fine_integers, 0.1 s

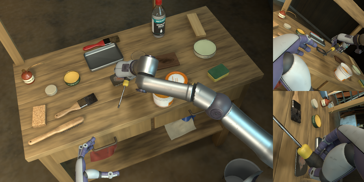R 773 -158 153, 24 -45 -86, 88 48 0, 26, tips 18 30 137, 24 73 138, 5 72 138, -13 69 134. L 560 202 201, -19 -93 -31, -98 20 0, 106, tips 15 27 126, 30 -130 128, 6 -131 128, -19 -131 124. Camera 172 389 1143, 42 -41 -81, -76 -65 -7
77329,-15773,15343,13539,22839,-3749,2609,1771,2954,13652,2440,7275,13771,550,7151,13788,-1335,6850,13356,56000,20211,20073,12596,-15471,9147,10560,1512,2739,12631,3014,-13030,12757,550,-13089,12787,-1923,-13119,12372

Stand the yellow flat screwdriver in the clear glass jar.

77973,-19650,18727,13676,21352,-4636,1155,1926,5364,12831,2340,5878,13360,550,6198,13378,-1341,6431,13213,55993,20197,20082,12617,-15478,9127,10560,1622,2818,12611,3011,-13031,12754,550,-13046,12816,-1909,-13178,12432
